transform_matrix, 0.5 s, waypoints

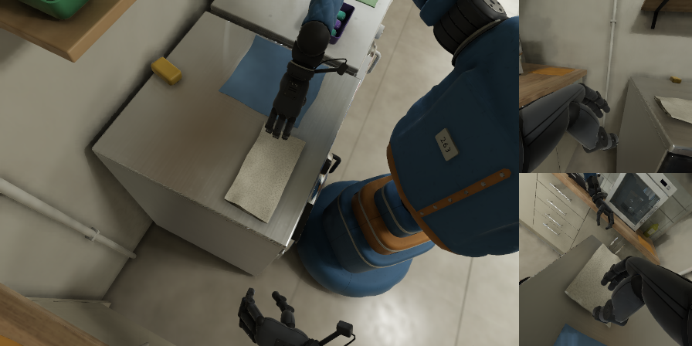R 424 -262 920, 2 2 -100, 69 72 3, 43, tips 17 17 124, 26 77 125, 6 77 124, -15 77 121. L 614 115 874, -7 -72 -69, -93 31 -22, 42, tips 17 -17 123, 26 -76 125, 6 -76 124, -15 -76 121. Camera 694 107 1618, -21 -34 -92, -94 32 9
right matrix: -0.724 0.689 0.021 0.424 0.690 0.724 0.024 -0.262 0.001 0.032 -0.999 0.920; gripper: 0.043; thumb: 0.017 0.017 0.124; index: 0.026 0.077 0.125; middle: 0.006 0.077 0.124; ring: -0.015 0.077 0.121
left matrix: -0.371 -0.926 -0.072 0.614 -0.622 0.305 -0.721 0.115 0.689 -0.223 -0.689 0.874; gripper: 0.042; thumb: 0.017 -0.017 0.123; index: 0.026 -0.076 0.125; middle: 0.006 -0.076 0.124; ring: -0.015 -0.076 0.121

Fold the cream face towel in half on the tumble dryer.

right matrix: -0.723 0.690 0.020 0.443 0.691 0.723 0.017 -0.245 -0.003 0.026 -1.000 0.876; ring: -0.016 0.077 0.121
left thumb: 0.017 -0.018 0.123
